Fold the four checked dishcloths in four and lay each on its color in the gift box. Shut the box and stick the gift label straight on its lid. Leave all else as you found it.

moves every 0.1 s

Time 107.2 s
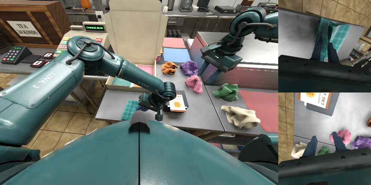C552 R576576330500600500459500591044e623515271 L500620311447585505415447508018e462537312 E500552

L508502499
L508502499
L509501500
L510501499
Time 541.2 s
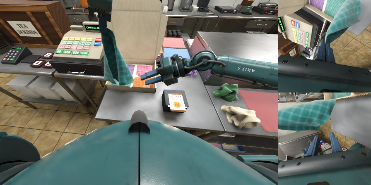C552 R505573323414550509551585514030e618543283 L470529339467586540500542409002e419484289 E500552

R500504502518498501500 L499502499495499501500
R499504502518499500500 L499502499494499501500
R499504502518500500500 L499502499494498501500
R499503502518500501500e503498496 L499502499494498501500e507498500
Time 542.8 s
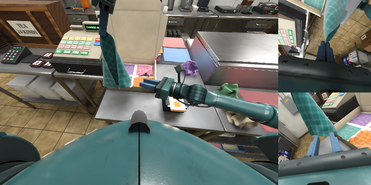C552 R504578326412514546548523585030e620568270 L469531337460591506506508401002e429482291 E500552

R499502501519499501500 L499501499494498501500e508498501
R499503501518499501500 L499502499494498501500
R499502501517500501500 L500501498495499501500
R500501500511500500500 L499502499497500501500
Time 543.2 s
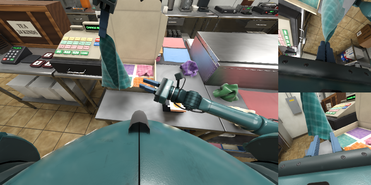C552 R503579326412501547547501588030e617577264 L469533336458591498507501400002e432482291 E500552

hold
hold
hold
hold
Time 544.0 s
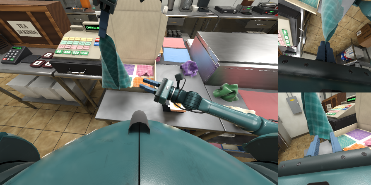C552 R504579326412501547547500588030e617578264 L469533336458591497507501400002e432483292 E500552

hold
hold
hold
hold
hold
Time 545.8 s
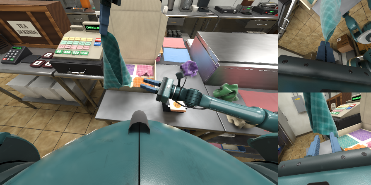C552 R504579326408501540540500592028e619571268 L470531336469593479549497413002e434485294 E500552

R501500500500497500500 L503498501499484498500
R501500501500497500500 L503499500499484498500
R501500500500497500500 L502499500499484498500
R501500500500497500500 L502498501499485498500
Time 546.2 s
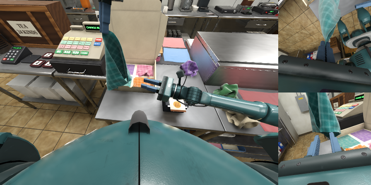C552 R505579327407501536536500593028e620566271 L471531336476593472566494425002e435486295 E500552

R501500500500496499500e501483510 L501498500498485497500e500500500
R501500501500496499500e501480512 L501499499498485497500
R500500501499496498500 L501499500498485496500
R500500501499496498500 L501500500497485496500
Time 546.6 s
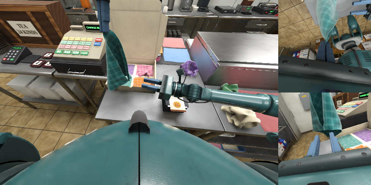C552 R505579327405503530530500595028e620558275 L472530336490593465582488444002e434486296 E500552

R500500501500496498500 L500500499496485496500
R500501501500496498500 L500500499497485496500
R500501500500496498500e497484510 L501500500497484496500
R500500500499496499500 L501499500497484496500
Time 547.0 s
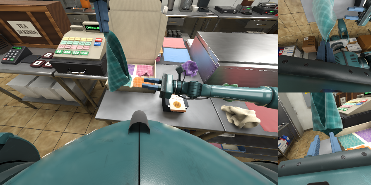C552 R505579327403505524524499597028e620552279 L472530336504591459592481466002e430488296 E500552

R501500501499496499500 L501499500497485495500
R501501500500496498500e498486507 L501499499497485495500
R501501500500496498500 L501499500497485496500
R501501501499496498500e495485509 L501498501497485496500
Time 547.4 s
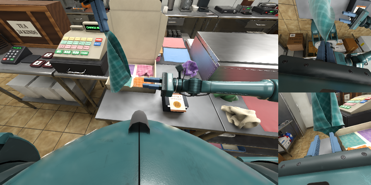C552 R506580327402508518518499598028e619546282 L472529336519589458596473488002e424488295 E500552

R501500501499496498500 L501499500497485496500
R501500500500497498500 L501499500497486496500
R501501500500498499500 L501499500498492497500
L500499501499497499500
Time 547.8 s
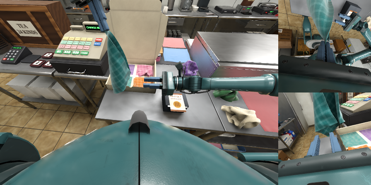C552 R506580328402510514514500599028e617542285 L473529336530586459595469504002e420489294 E500552

R500500500
L500500500
hold
hold
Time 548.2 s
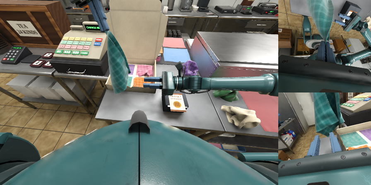C552 R506580328401510514514500599028e617542285 L473529336530586458595469505002e419489294 E500552

hold
R499500499
hold
hold
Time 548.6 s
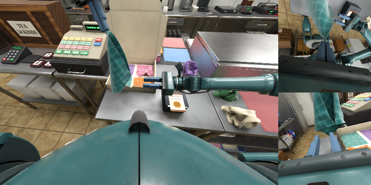C552 R506580327402510514514500599028e617542285 L473529336530586458595469505002e419489294 E500552

hold
hold
hold
hold
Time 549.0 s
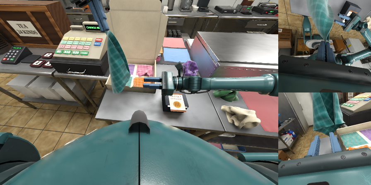C552 R506580327401510514514500599028e617542285 L473529336530586458595469505002e419489294 E500552

hold
hold
hold
hold
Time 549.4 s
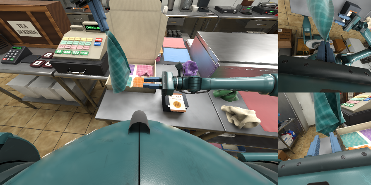C552 R506580327401510514514500599028e617542285 L473529336530586458595469505002e419489294 E500552

hold
hold
hold
hold
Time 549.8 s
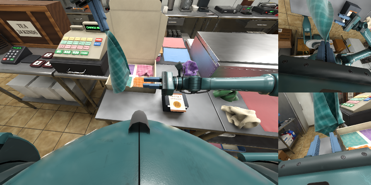C552 R506580327401510514514500599028e617542285 L473529336530586458595469505002e419489294 E500552

hold
hold
hold
hold
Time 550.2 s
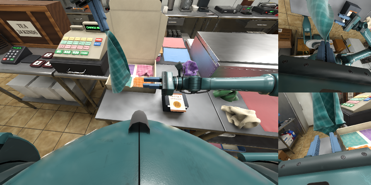C552 R506580327401510514514500599028e617542285 L473529336530586458595469505002e419489294 E500552

hold
hold
hold
hold
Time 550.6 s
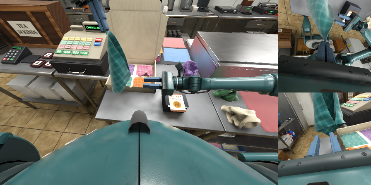C552 R506580327401510514514500599028e617542285 L473529336530586458595469505002e419489294 E500552

hold
hold
hold
hold
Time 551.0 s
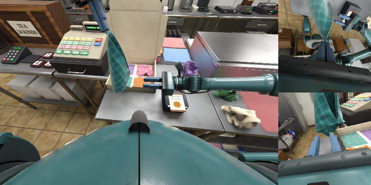C552 R506580327401510514514500599028e617542285 L473529336530586458595469505002e419489294 E500552

hold
hold
hold
hold
hold
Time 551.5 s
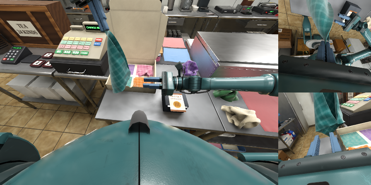C552 R506580327401510514514500599028e617542285 L473529336530586458595469505002e419489294 E500552

hold
hold
hold
hold
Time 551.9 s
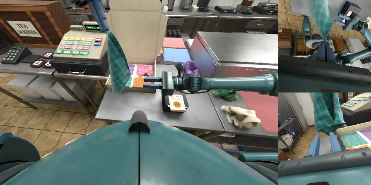C552 R506580327401510514514500599028e617542285 L473529336530586458595469505002e419489294 E500552

hold
hold
hold
hold
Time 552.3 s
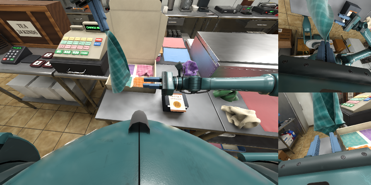C552 R506580327401510514514500599028e617542285 L473529336530586458595469505002e419489294 E500552

hold
hold
hold
hold
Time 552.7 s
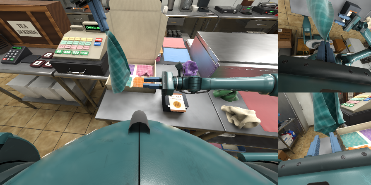C552 R506580327401510514514500599028e617542285 L473529336530586458595469505002e419489294 E500552

hold
hold
hold
hold
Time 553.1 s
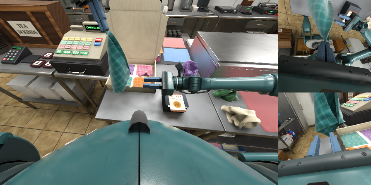C552 R506580327401510514514500599028e617542285 L473529336530586458595469505002e419489294 E500552

hold
hold
hold
hold
hold
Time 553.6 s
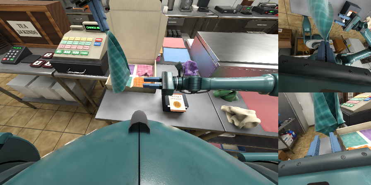C552 R506580327401510514514500599028e617542285 L473529336530586458595469505002e419489294 E500552

hold
hold
hold
hold
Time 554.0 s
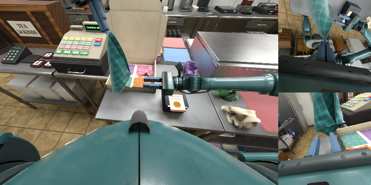C552 R506580327401510514514500599028e617542285 L473529336530586458595469505002e419489294 E500552

hold
hold
hold
hold
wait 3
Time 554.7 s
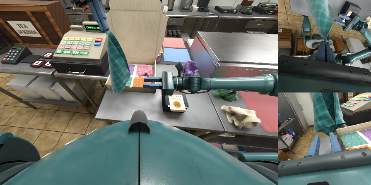C552 R506580327401510514514500599028e617542285 L473529336530586458595469505002e419489294 E500552

hold
hold
hold
hold
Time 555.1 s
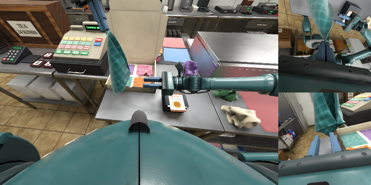C552 R506580327401510514514500599028e617542285 L473529336530586458595469505002e419489294 E500552

hold
hold
hold
hold
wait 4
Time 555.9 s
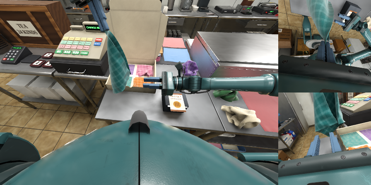C552 R506580327401510514514500599028e617542285 L473529336530586458595469505002e419489294 E500552

hold
hold
hold
hold
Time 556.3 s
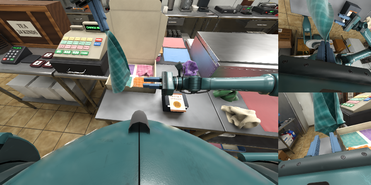C552 R506580327401510514514500599028e617542285 L473529336530586458595469505002e419489294 E500552

hold
hold
hold
hold
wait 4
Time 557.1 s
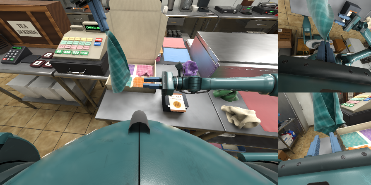C552 R506580327401510514514500599028e617542285 L473529336530586458595469505002e419489294 E500552

hold
hold
hold
hold
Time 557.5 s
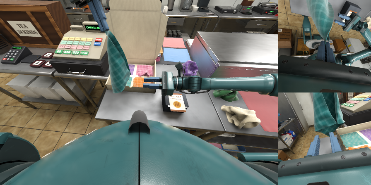C552 R506580327401510514514500599028e617542285 L473529336530586458595469505002e419489294 E500552

hold
hold
hold
hold
hold
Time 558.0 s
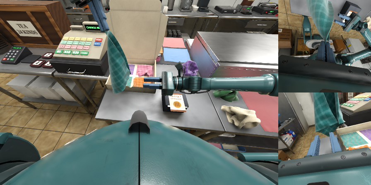C552 R506580327401510514514500599028e617542285 L473529336530586458595469505002e419489294 E500552

L500500500500499498500
L500500500500499496500
L500500499499498495500
L500500499499498494500
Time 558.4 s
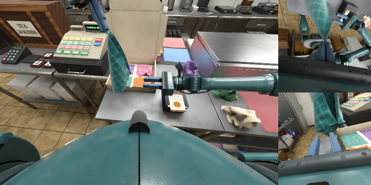C552 R506580327401510514514500599028e617542285 L473529335536584458593463507002e417490293 E500552

L500500500499498494500
L500500500500498495500
L500500500500499495500
L500499499499499495500
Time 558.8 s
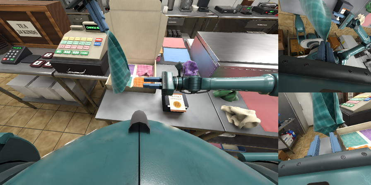C552 R506580327401510514514500599028e617542285 L473529335543580459589456509002e413491293 E500552

L500499500499498495500
L500499500499498494500
L499500500499498494500e493501497
L500500500500499495500
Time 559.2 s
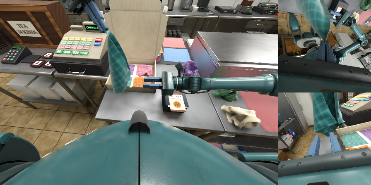C552 R506580327401510514514500599028e617542285 L473529335551576459585449512002e410493292 E500552

L500499500500499497500
L500500500
hold
hold
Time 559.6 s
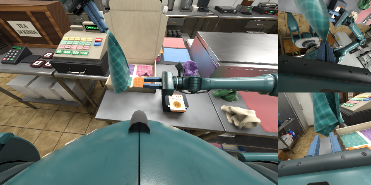C552 R506580327401510514514500599028e617542285 L473529335552575459584448513002e409493292 E500552

hold
hold
hold
hold
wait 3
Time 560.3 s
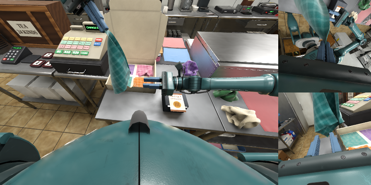C552 R506580327401510514514500599028e617542285 L473529335552575459584448513002e409493292 E500552

hold
hold
hold
hold
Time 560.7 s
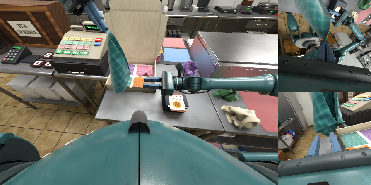C552 R506580327401510514514500599028e617542285 L473529335552575459584448513002e409493292 E500552

hold
hold
hold
hold
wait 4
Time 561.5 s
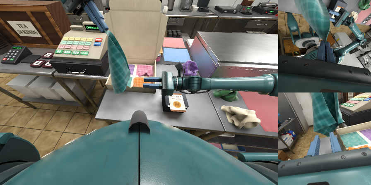C552 R506580327401510514514500599028e617542285 L473529335552575459584448513002e409493292 E500552

hold
hold
hold
hold
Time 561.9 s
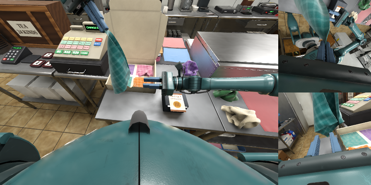C552 R506580327401510514514500599028e617542285 L473529335552575459584448513002e409493292 E500552

hold
hold
hold
hold
R494500508501505501494
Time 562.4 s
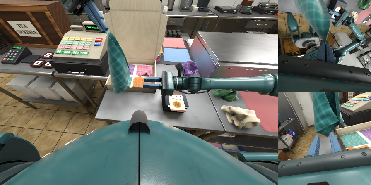C552 R505580328402510515515499599028e617542285 L473529335552575459584448513002e409493292 E500552

R487501516501511503500
R484502519501513503500
R485502519501514503500
R485502519501514503500
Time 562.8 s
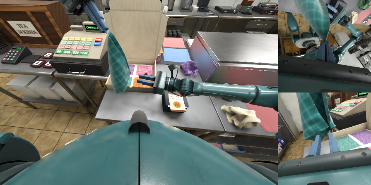C552 R499580336406505534534499594022e615556284 L473529335552575459584448513002e409493292 E500552

R484502518501514503500
R485502518501514502500
R488503518501513502500
R495503512500509502500
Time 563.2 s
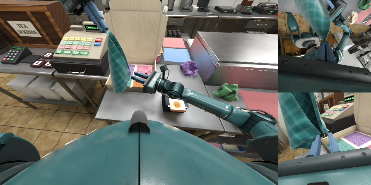C552 R492581343413501550550500587022e604583277 L473529335552575459584448513002e409493292 E500552

R500501505500504501500
hold
hold
R499500500
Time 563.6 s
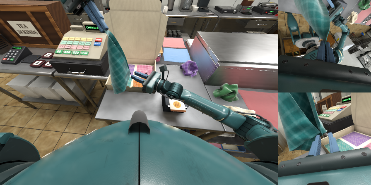C552 R493582343414501552552500586022e602587274 L473529335552575459584448513002e409493292 E500552

hold
hold
hold
hold
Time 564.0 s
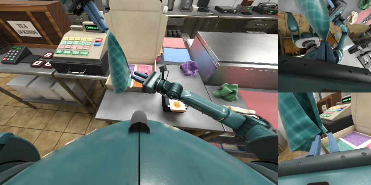C552 R493582343414501552552500586022e602587274 L473529335552575459584448513002e409493292 E500552

hold
hold
hold
R499499502500500500496
R498497503
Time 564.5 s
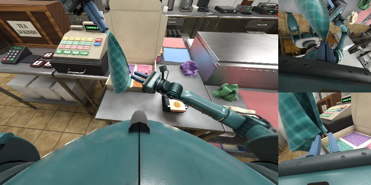C552 R492581344414501552552500586021e602587275 L473529335552575459584448513002e409493292 E500552

R497496504
R496496504
R495498504
R494500504
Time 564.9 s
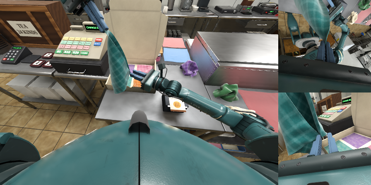C552 R491580345414501552552500586018e600587277 L473529335552575459584448513002e409493292 E500552

R493501503
R493500503
R494500504
R494500504
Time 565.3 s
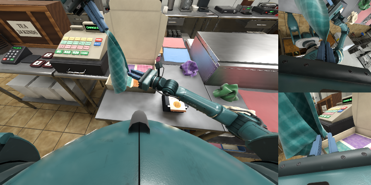C552 R488580347414501552552500586018e597588278 L473529335552575459584448513002e409493292 E500552

R493500504
R494500504
R494500504
R494500503
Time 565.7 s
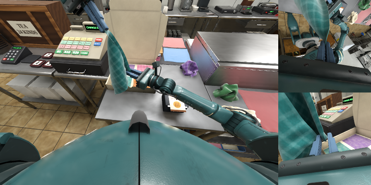C552 R485580349414501552552500586018e594589280 L473529335552575459584448513002e409493292 E500552

R496500502
hold
hold
hold
